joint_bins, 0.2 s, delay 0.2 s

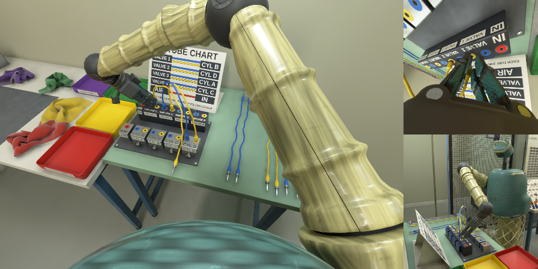R joints 114 -15 57 74 102 88 -42, 759 237 947, 29 -49 -82, 85 52 -1, 12. Torso joints 610. Camera 128 2 1455, 65 1 -76, 2 -100 0

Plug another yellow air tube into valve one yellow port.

127 128 127 128 128 127 129 0 128
